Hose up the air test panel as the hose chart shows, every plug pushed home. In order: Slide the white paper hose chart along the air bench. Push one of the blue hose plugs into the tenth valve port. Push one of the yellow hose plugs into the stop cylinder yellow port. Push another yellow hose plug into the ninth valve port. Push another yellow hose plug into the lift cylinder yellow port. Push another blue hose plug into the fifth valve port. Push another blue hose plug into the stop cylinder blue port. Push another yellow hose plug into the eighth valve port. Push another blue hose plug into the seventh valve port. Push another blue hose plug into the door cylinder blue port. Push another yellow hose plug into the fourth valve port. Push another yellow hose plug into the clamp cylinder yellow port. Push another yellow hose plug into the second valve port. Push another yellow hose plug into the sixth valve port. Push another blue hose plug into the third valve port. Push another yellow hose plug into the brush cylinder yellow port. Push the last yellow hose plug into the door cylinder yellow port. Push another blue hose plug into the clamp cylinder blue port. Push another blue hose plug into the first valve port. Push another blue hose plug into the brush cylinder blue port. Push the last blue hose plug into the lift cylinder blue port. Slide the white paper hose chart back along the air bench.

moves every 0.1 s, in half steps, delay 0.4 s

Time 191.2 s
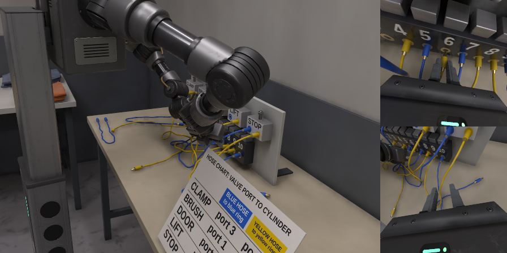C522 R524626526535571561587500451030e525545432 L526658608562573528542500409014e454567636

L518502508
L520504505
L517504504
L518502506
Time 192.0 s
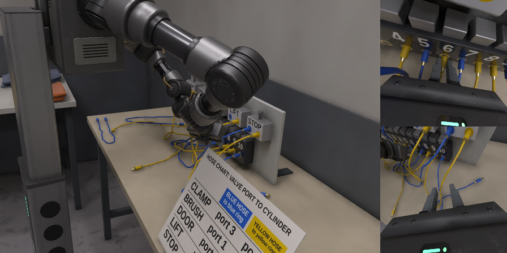C522 R523626526535571561587500451030e525545432 L529657609562573529542500409014e455566634

hold
hold
L511502501
L501502498
L501502496
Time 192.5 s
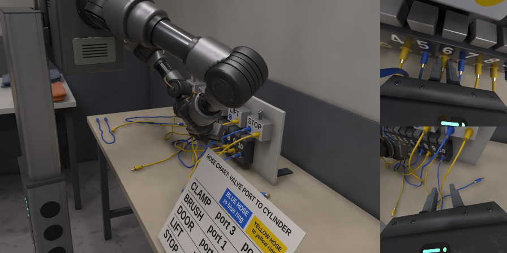C522 R523626526535571561587500451030e525545432 L530657610562573529542500409014e456566634

L501502496
hold
hold
L501502496498502500516
hold
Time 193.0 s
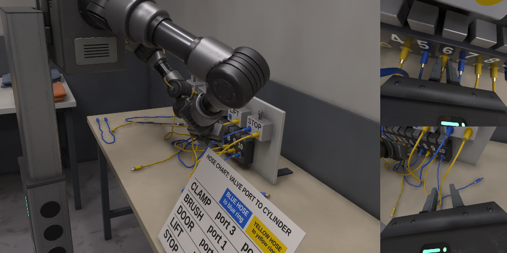C522 R524626527535571561587500451030e525545432 L530657610562573529542500409014e455566634

hold
hold
L498496500
L484480496e499486515
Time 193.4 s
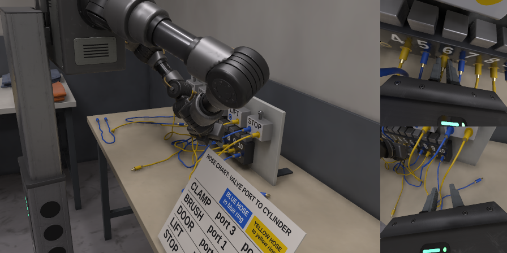C522 R524626527535571561587500451030e525545432 L530657610562573529542500409014e455566634

L468458487500502502500e496478532
L449432484500504502500e482476554
L430414484499508502500e467480568
L415410490499510504500e453492569
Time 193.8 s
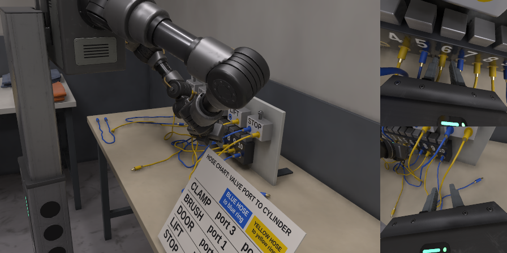C522 R524626526535571561587500451030e525545432 L530657609562573528542500409030e455566635

L404418497499512504500e439510562
L398432513499514504500e426518559
L395448526499514504500e420516559
L400468537501514504500e426492566
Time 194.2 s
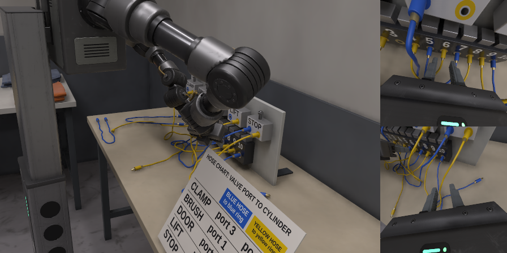C522 R524626526535571562587500451030e525545432 L517641605562574525538500407030e448561649

L412484542501512504500e434462574
R500500500 L434494541499510502500e437448569
L453496536499508502500e440454558
L463496540499510502500e431462548
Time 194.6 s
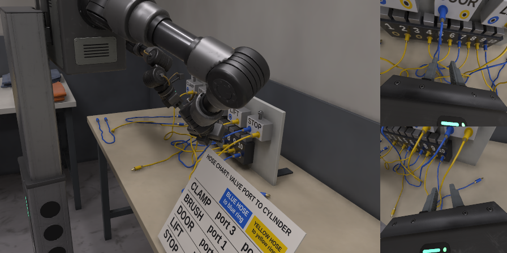C522 R524626526535571561587500451030e525545432 L497628608562576519529499404030e436564659

L465496550499510502500e419466547
L464498573499512504500e400464547
L468496596499516504500e392452545
L483498615499516504500e402444539
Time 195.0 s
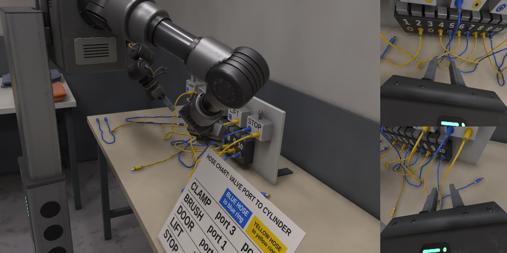C522 R524626527535571561587500451030e525545432 L481626617562578513521500402030e419553676

L500504626499516504500e424446527
L514506624499516504500e453452518
L524510622501514504500e476462512
L527522619501514504500
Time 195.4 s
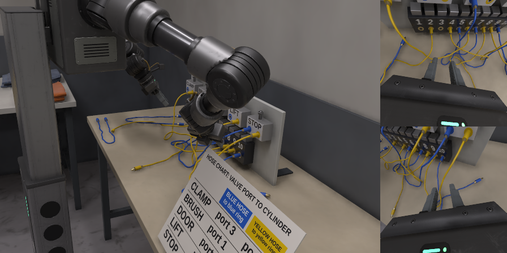C522 R524626526535571561587500451030e525545432 L475626632560579508512500401030e403546684

L523538610499516504500
L511566596499516506500
L502590576501516506500
L497594546501512504500
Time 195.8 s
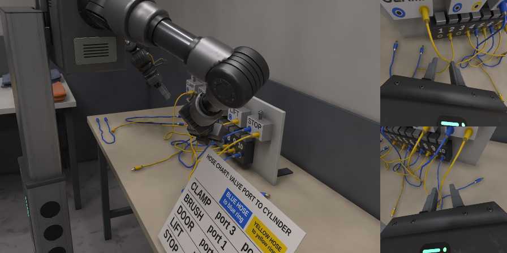C522 R524626526535571561587500451030e525545432 L477627659559581501501500400030e391536688

L497580519500508502500e533546482
L495562505e525536484
L496544501
L498522499
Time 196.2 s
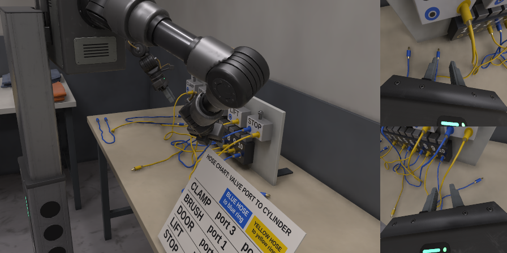C522 R524626527535571561587500451030e525545432 L480641680555583493488500401030e396540687

hold
hold
L500500500
L506504499500498500500
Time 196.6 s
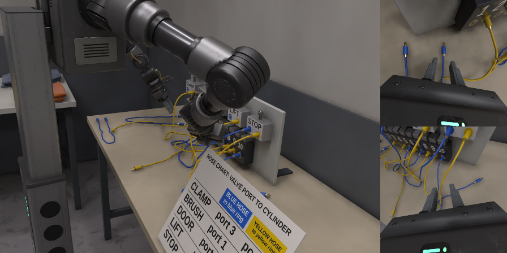C522 R524626526535571561587500451030e525545432 L480655683554584491484500401030e401549683

L533528494500482500500
L561550489500468500500
L557550488500476500500
L536536495
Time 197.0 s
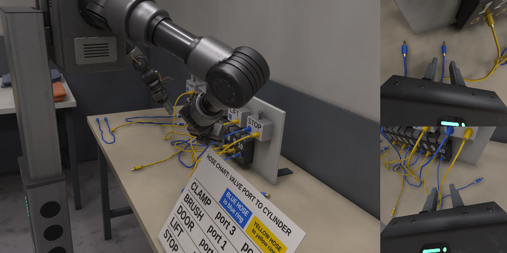C522 R524626526535571561587500451030e525545432 L480656683554584492485500401030e402549683

L515530501
L504526501
L498520500
L500514498
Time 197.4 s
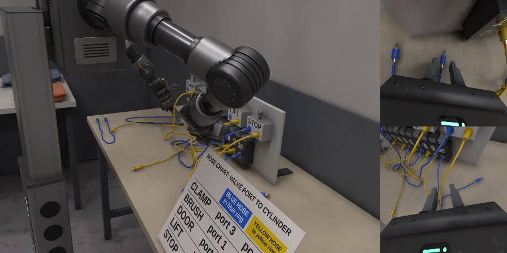C522 R524626526535571561587500451030e525545432 L490665681554584500500499400030e410558677

hold
L500502500500498500470
hold
hold
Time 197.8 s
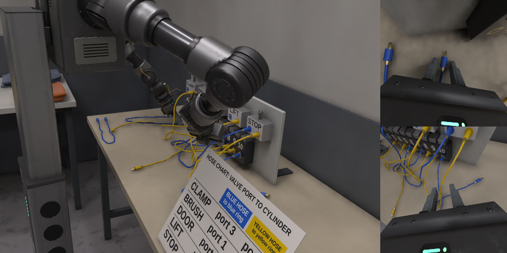C522 R524626527535571561587500451030e525545432 L491670681555584500500500400030e414563672

hold
hold
hold
hold
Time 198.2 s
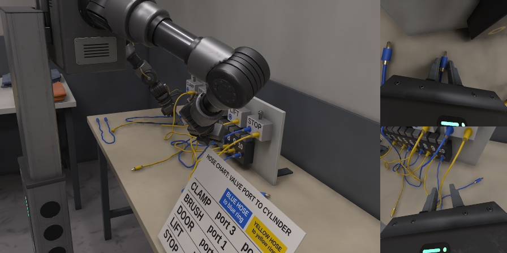C522 R524626526535571561587500451030e525545432 L491670681555584500501500400015e414564672

hold
L485482498
L470464495e467462533
L449450486500498500500
L434444473500494500500
L422444460500492500500
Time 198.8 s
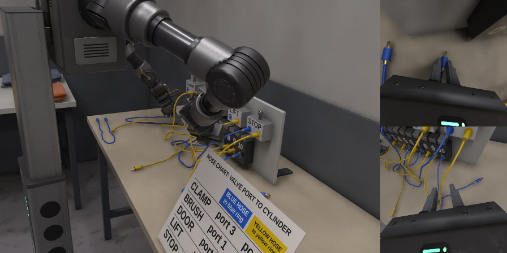C522 R524626526535571561587500451030e525545432 L491671681555584500501500400013e414564672

L418450442500492500500e420462528
L418458428498490500500e428474518
L422466416498490500500e436488508
L430476408500490500500e452502499
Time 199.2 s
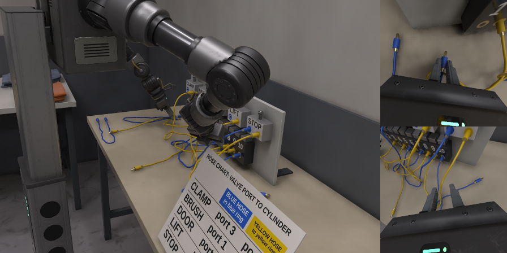C522 R524626527535571561587500451030e525545432 L481661678554584502504500400013e402554680

L441482401500488500500e469516493
L463484394500486500500e494536485
L492486391500484500500e523552478
L535488409500482500500e562550476
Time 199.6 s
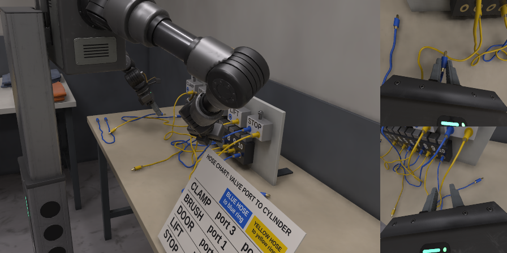C522 R524626526535571561587500451030e525545432 L463651663554584506511500401013e386549685

L573492439500484500500e591538475
L591496461500486500500e599526476
L594502479500488500500e592520473
L598508490500490500500e586520466
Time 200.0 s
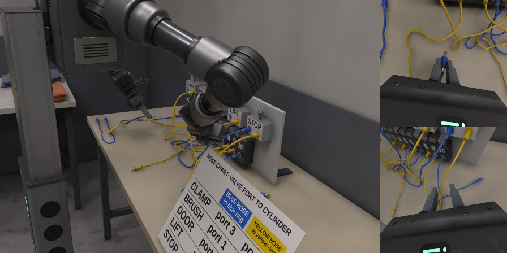C522 R524626526535571561587500451030e525545432 L455647641553584512521500402013e384555682

L606514496498490500500e586522458
L611524506499488502500e582524455
L607532517500490502500e575520453
L592534521500492500500e560512460
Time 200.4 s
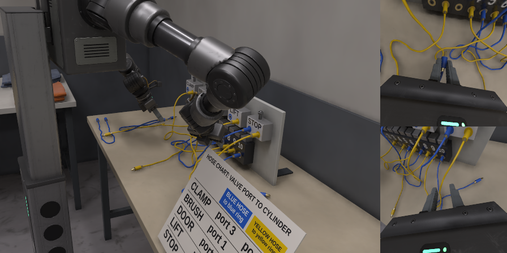C522 R524626526535571561587500451030e525545432 L473646631552584518532500405013e404562676

L572530523500494498500
L551524522
L531516517
L515506509
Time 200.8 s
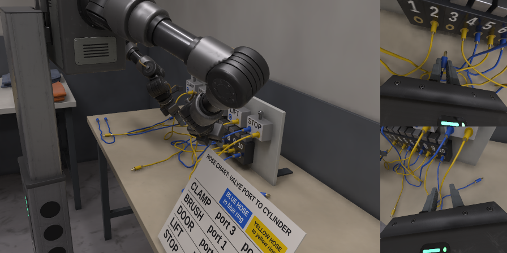C522 R524626526535571561587500451030e525545432 L496652632550584521539500408013e422567666

hold
L500500500
hold
hold
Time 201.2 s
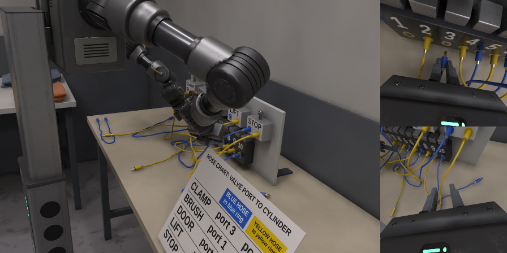C522 R524626526535571561587500451030e525545432 L509657637550584522542500409013e429569660

hold
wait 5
L503500503
L506498507
L508498508
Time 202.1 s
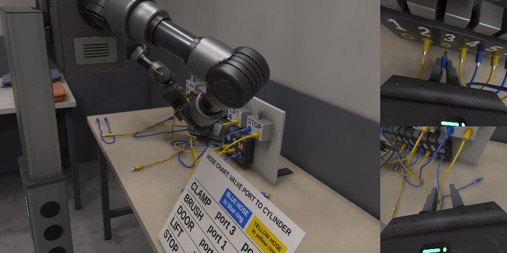C522 R524626526535571561587500451030e525545432 L509657637550584522542500409013e429569660

L510498508
L510500506
L510500506
L509500504
L509498504
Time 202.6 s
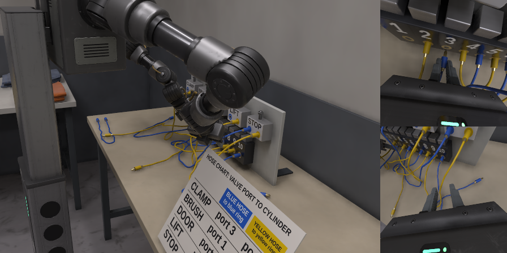C522 R524626526535571561587500451030e525545432 L510657638550584523542500409013e430569660

L509500504
L512498505
L512498505
L516498508
